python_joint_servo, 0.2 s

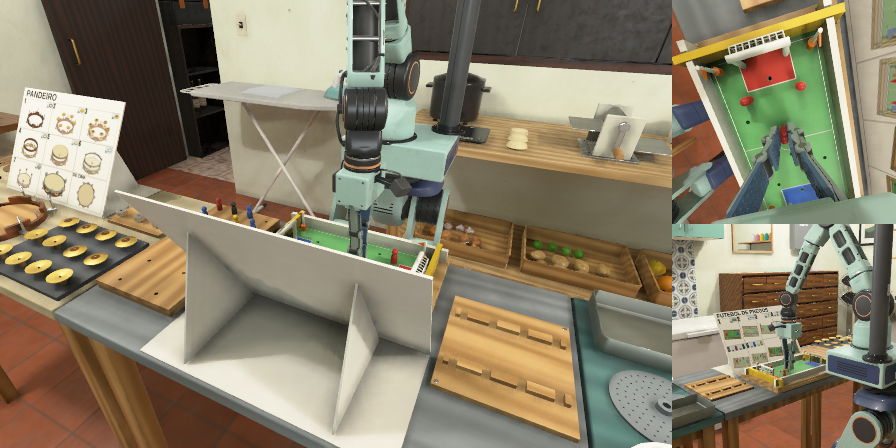R joints 4 27 16 130 -17 25 -64, 388 64 876, 0 1 -100, 100 -1 0, 14. Torso joints 380. Base. Camera 960 274 1296, -79 -36 -50, -42 91 1
arm.servo_j([0.076, 0.476, 0.280, 2.265, -0.294, 0.431, -1.120])
arm.gripper.move(0.014)
torso.move(0.380)
base.move(0.000, 0.000, 0.000)

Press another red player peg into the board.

arm.servo_j([0.068, 0.477, 0.280, 2.262, -0.293, 0.433, -1.113])
arm.gripper.move(0.013)
